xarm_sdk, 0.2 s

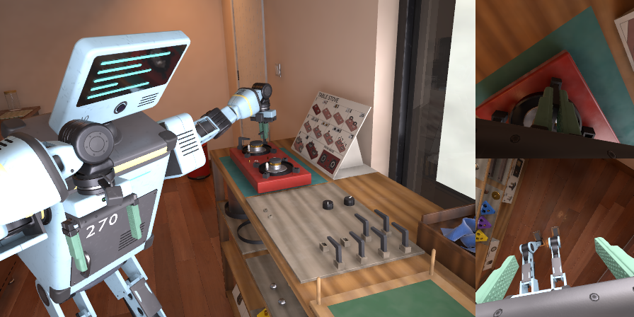R 352 -175 1110, 0 0 -100, 0 -100 0, 110. L 2 874 997, 0 0 -100, 99 11 0, 8. Base. Camera 929 -491 1479, -59 74 -33, 79 60 -8
right.set_servo_cartesian([351.8, -175.1, 1109.9, -180.0, 0.0, 0.0])
right.set_gripper_position(850)
left.set_servo_cartesian([2.0, 874.1, 996.8, -180.0, -0.2, 96.5])
left.set_gripper_position(58)
base.move(0.0, 0.0, 0.0)

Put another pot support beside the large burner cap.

right.set_servo_cartesian([351.6, -175.1, 1109.8, -180.0, 0.0, 0.0])
left.set_servo_cartesian([1.0, 873.8, 992.2, -180.0, -0.1, 96.5])
left.set_gripper_position(0)
